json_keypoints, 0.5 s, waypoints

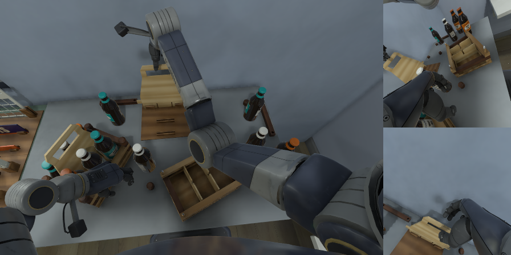R 643 68 270, 0 17 -98, 100 -1 0, 34, tips 15 22 124, 24 71 126, 7 71 125, -10 40 66, -21 39 60. L 250 203 132, -1 0 -100, -58 81 0, 41, tips 15 -19 124, 24 -75 125, 6 -74 125, -10 -40 66, -21 -39 59. Base. Head -6 60. Camera 99 -5 734, 49 -5 -87, -10 -99 0
{"right": {"points": [642.4, 47.1, 388.7, 615.8, 68.0, 270.4, 669.8, 67.7, 270.5], "thumb": [14.9, 22.2, 124.3], "index": [24.0, 71.1, 125.8], "middle": [6.7, 71.2, 125.3], "ring": [-9.7, 40.4, 66.1], "little": [-21.4, 38.8, 59.7]}, "left": {"points": [250.9, 203.5, 252.3, 232.2, 228.2, 132.4, 267.7, 178.6, 132.2], "thumb": [15.4, -18.5, 124.5], "index": [23.8, -74.7, 125.2], "middle": [5.8, -74.3, 125.1], "ring": [-9.8, -40.4, 65.7], "little": [-21.5, -39.3, 59.2]}, "base": [0.0, 0.0, 0.000], "head": [-0.100, 1.050]}

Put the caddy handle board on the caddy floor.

{"right": {"points": [643.7, 47.2, 372.9, 615.7, 68.1, 254.9, 670.2, 67.8, 254.5], "thumb": [15.0, 22.1, 124.4], "index": [24.0, 71.0, 125.8], "middle": [6.6, 71.8, 125.3], "ring": [-9.7, 40.6, 65.8], "little": [-21.1, 38.9, 59.2]}, "left": {"points": [251.0, 203.4, 252.3, 232.1, 228.2, 132.4, 267.6, 178.6, 132.1], "thumb": [15.3, -18.8, 124.5], "index": [23.7, -75.2, 125.1], "ring": [-9.8, -40.4, 65.6], "little": [-21.3, -39.3, 59.2]}, "base": [0.2, 0.1, 0.000], "head": [-0.102, 1.049]}
